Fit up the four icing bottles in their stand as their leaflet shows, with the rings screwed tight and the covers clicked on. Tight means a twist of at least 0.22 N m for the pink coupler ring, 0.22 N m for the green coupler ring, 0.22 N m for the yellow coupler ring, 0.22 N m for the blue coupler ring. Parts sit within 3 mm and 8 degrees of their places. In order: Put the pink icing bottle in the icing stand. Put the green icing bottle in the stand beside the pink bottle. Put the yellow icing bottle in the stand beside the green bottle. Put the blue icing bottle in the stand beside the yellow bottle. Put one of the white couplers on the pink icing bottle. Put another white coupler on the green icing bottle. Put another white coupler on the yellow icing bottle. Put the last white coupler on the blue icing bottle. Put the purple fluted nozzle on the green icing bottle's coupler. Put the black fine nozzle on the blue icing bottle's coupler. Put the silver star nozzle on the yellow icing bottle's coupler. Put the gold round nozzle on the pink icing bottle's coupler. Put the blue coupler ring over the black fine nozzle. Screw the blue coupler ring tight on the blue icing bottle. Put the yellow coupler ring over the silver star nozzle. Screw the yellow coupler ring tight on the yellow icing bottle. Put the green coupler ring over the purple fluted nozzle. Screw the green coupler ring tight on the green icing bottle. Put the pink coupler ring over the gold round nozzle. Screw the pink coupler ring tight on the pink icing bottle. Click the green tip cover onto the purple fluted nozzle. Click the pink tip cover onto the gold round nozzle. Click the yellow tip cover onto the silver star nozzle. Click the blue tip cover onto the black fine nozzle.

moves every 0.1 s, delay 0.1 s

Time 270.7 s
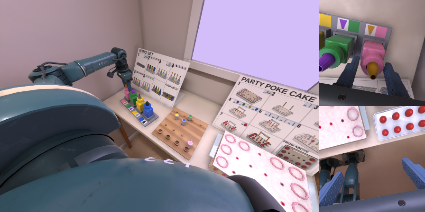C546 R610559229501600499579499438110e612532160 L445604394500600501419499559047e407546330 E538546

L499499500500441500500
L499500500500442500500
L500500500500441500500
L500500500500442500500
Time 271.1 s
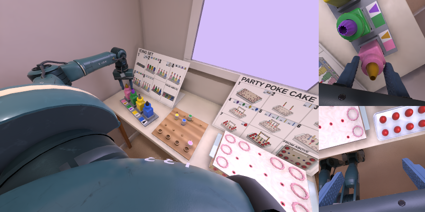C546 R610559229501600499579499438110e612532160 L445604394499600501404499473047e406545330 E538546

L500500500500442500500
L500500500500446500500
L500500500500454500500
L500500500500468500486
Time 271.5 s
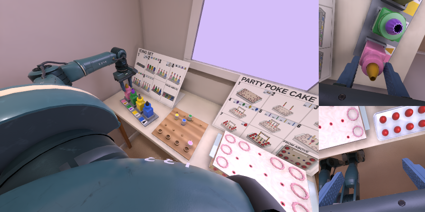C546 R610559229501600499579499438110e612532160 L445604394499600500452500412047e406546330 E538546

L500500500500486500500
hold
hold
L501500500500513500500
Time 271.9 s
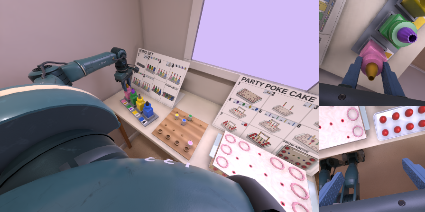C546 R610559229501600499579499438110e612532160 L445604394499600500464499407037e407546330 E538546

L501501500500535500500
L500501500500551500500
L500501500500556500500
L500501501500558500500
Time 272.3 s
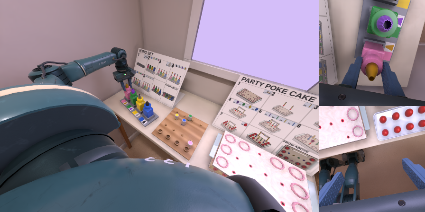C546 R610559229501600499579499438110e612532160 L445604394499600501413499450037e406546330 E538546

L500501501500558500500
L500501501501558500500
L500501501501559500500
L500501501500559500500
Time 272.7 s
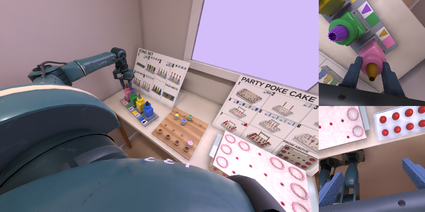C546 R610559229501600499579499438110e612532160 L445604394500600501407499537037e406546330 E538546

L500501500500558500500
L501501500501559500500
L501501500501560500500
L500501501500559500500
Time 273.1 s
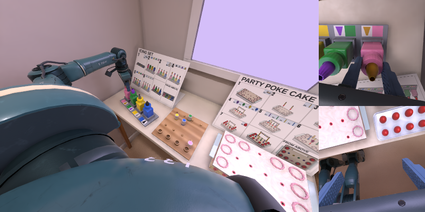C546 R610559229501600499579499438110e612532160 L445604394501600501471499596037e406546330 E538546

L500501501500559500500
L500501501501557500500
L500501501501553500500
L501501502500539500500
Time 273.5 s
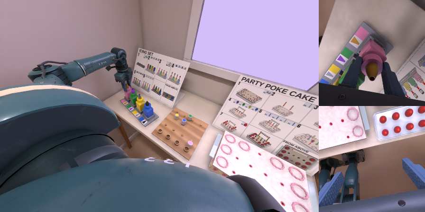C546 R610559229501600499579499438110e612532160 L444605394501600499553500585037e407546330 E538546

L501501502500518500500
hold
hold
L501501501501503499490
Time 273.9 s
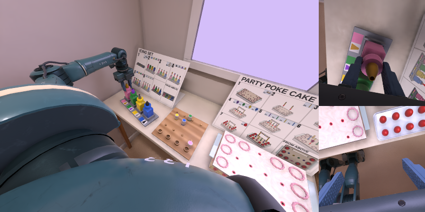C546 R610559229501600499579499438110e612532160 L445605394501600499566501575037e407546330 E538546

L501501501501507499500
L501501500501508499500
L501501500501508499500
L501501501501508500500
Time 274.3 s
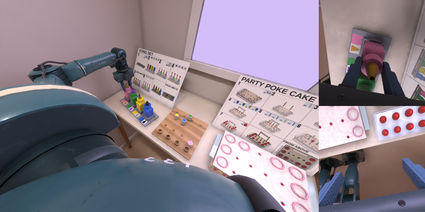C546 R610559229501600499579499438110e612532160 L444605394501600499574500567036e407546330 E538546

L501500501501508500500
L501501501501508500500
L501501502501508500500
L501501502500507500500
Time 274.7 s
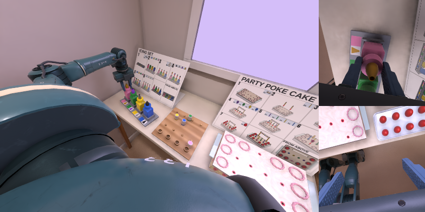C546 R610559229501600499579499438110e612532160 L444605394501600499581500559036e407546330 E538546

L500500500500497500500
hold
hold
hold
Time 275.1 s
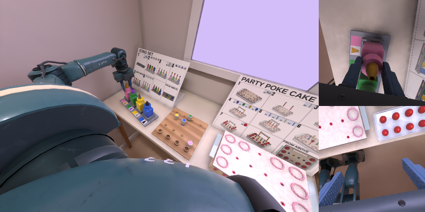C546 R610559229501600499579499438110e612532160 L444605394501600499579500561036e407545330 E538546

hold
L500500500500500500514
L500498500
L500490500
L501480499
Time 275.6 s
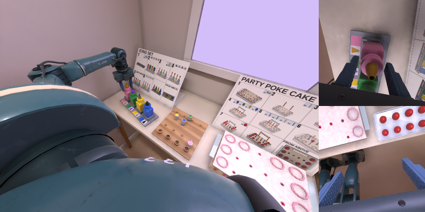C546 R610559229501600499579499438110e612532160 L444603394501600499579500561050e406545330 E538546

L507470497
L516466493500500500493
L530476487
L541490482500500500494
